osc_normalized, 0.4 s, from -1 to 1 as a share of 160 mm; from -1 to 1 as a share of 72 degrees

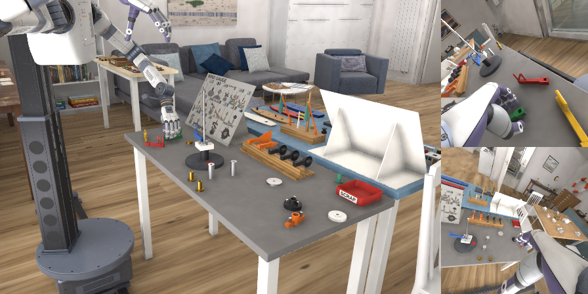R 420 -401 515, 0 14 -99, 100 0 1, 96, tips 15 -12 123, 21 106 124, 4 106 125, -13 107 122, -28 104 102. L 403 131 25, -7 -2 -100, -35 94 0, 33, tips 15 -23 124, 21 -71 126, 4 -71 125, -12 -72 121, -27 -74 110. Base. Camera 584 -1531 598, 4 93 -36, 100 -4 0

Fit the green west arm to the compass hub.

[0.000, 0.000, 0.000, 0.000, 0.000, 0.000, -1.00, 0.000, 0.000, 0.000, 0.000, 0.000, 0.000, 0.000, 0.000, 0.000, 0.000, 0.000, 0.000, 0.000, 0.000, 0.000, 0.001, -0.005, -0.040, -0.001, -0.005, -0.001, 0.31, 0.000, 0.000, 0.000, 0.000, 0.000, 0.000, 0.000, 0.000, 0.000, 0.000, 0.000, 0.000, 0.000, 0.000, 0.000, 0.000, 0.000, 0.000]
